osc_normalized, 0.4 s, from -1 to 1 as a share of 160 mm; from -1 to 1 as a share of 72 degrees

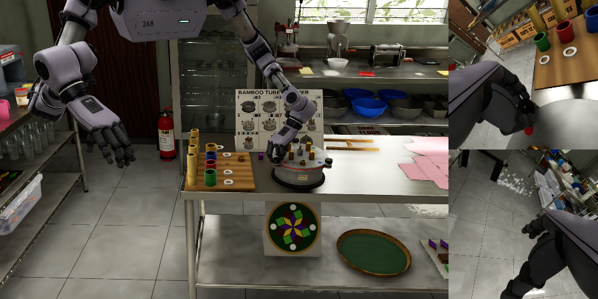R 481 -310 413, 0 0 -100, 82 57 0, 96, tips 15 -12 123, 26 105 124, 5 106 125, -16 106 122, -40 102 103. L 208 378 118, 1 1 -100, -2 100 1, 23, tips 15 -27 124, 22 -66 125, 5 -65 125, -12 -43 56, -28 -40 51. Base. Camera 1321 -464 806, -79 43 -43, 48 88 0

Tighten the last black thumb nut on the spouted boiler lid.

[0.000, 0.000, 0.000, 0.000, 0.000, 0.000, -1.00, 0.000, 0.000, 0.000, 0.000, 0.000, 0.000, 0.000, 0.000, 0.000, 0.000, 0.000, 0.000, 0.000, 0.000, 0.000, 0.002, 0.002, -0.004, 0.002, 0.000, -0.607, 0.84, -0.001, -0.011, -0.001, 0.000, 0.006, 0.000, 0.000, 0.000, 0.000, 0.000, 0.000, 0.000, 0.000, 0.000, 0.000, 0.000, 0.000, 0.000]
